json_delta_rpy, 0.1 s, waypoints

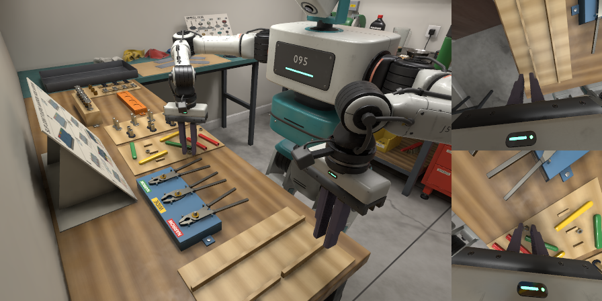R 392 -222 20, 0 0 -100, 73 -68 0, 21. L 402 328 113, 0 0 -100, -13 -99 0, 15. Base. Camera 763 508 521, -50 -69 -53, -81 58 1

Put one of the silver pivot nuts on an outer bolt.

{"right": {"position": {"x": 0.1, "y": -0.1, "z": 0.4}, "rotation": {"roll": 0.1, "pitch": -0.1, "yaw": -0.6}, "grip": 0.00}, "left": {"position": {"x": -0.3, "y": -0.2, "z": 0.1}}}
